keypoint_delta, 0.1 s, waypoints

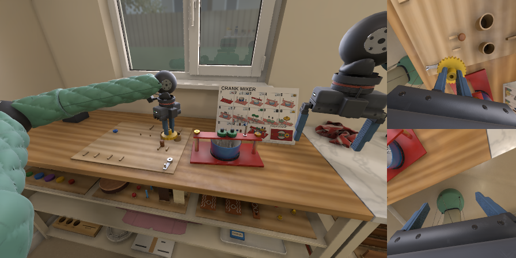R 322 201 315, 0 100 0, 93 0 -37, 110. L -109 329 590, -1 100 -1, 66 1 75, 21. Base. Camera 462, 0 48 88, 100 0 0

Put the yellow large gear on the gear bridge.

R500500499499499501499499501 L599460490499500495505500505 B499500500
